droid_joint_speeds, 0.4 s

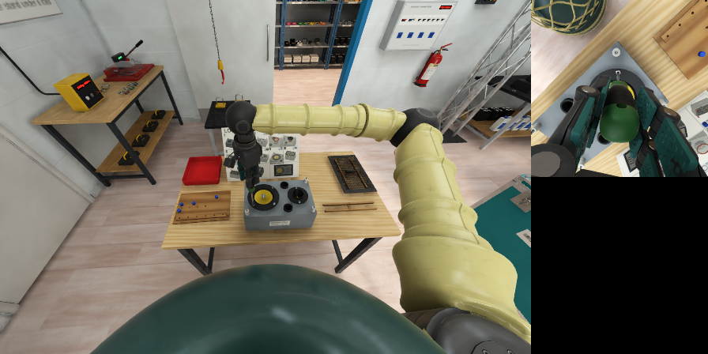R joints 91 32 96 123 -85 -96 -28, 553 13 316, -1 -1 -100, 87 49 -1, 31. Torso joints 762. Base. Head -5 48. Camera 128 -7 788, 67 -6 -74, -9 -100 0

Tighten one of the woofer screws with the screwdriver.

[0.03, 0.01, -0.05, 0.00, 0.00, 0.04, 1.95, 1.00, 0.007, 0.000, 0.000, 0.000, 0.00, 0.00]
